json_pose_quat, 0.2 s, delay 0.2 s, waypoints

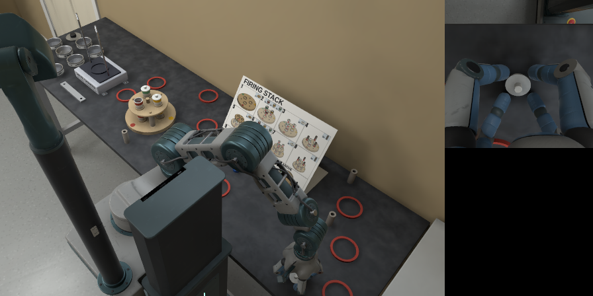R -372 -245 781, 0 0 -100, 70 -71 0, 44, tips 0 -31 158, 31 0 158, 0 32 157, -32 0 157. Base. Camera -548 265 1907, 47 -48 -74, -72 -70 0
{"arm": {"position": [-0.372, -0.245, 0.781], "rotation": [0.000, -0.926, -0.378, -0.001], "gripper": 0.044, "thumb": [0.000, -0.031, 0.158], "index": [0.031, 0.000, 0.158], "middle": [0.000, 0.032, 0.157], "ring": [-0.032, 0.000, 0.157]}, "base": [0.000, 0.000, 0.000]}

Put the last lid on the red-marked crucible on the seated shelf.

{"arm": {"position": [-0.371, -0.245, 0.782], "rotation": [0.001, -0.927, -0.375, 0.000], "gripper": 0.018, "thumb": [0.000, -0.021, 0.156], "index": [0.020, 0.000, 0.156], "middle": [0.000, 0.022, 0.156], "ring": [-0.023, 0.000, 0.156]}}
